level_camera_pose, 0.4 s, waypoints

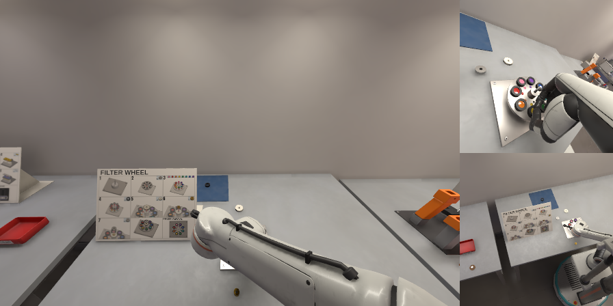R 49 569 326, 1 100 0, 74 0 68, 0, tips 24 58 153, 28 73 154, 9 62 101, -14 57 90, -30 56 81. Base. Camera 628, 0 47 88, 100 0 0
R512642331501600500574500568000t500500500i500500500m500500500r500500500l500500500 B500500500

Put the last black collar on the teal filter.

R511632333501600500572500570015t500480503i497518502m500500502r500500502l500500502
